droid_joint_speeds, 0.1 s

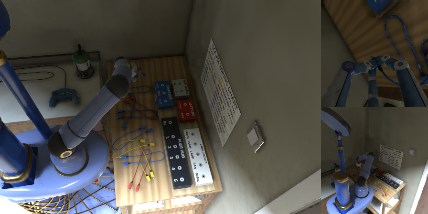R joints -22 54 51 96 -84 33 -90, 409 522 890, 29 44 -85, -82 -34 -46, 2, tips 0 -3 141, 12 3 145, -12 1 145. Torso joints 530. Base. Camera 350 -536 2098, 12 55 -83, 99 -15 4

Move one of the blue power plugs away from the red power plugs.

[-0.35, 0.19, -0.27, 0.13, -1.99, -0.15, 0.99, 1.00, 0.000, 0.000, 0.000, 0.000, 0.000, 0.000, 0.000, 0.000, 0.000, -0.005, 0.000, 0.000, 0.00]
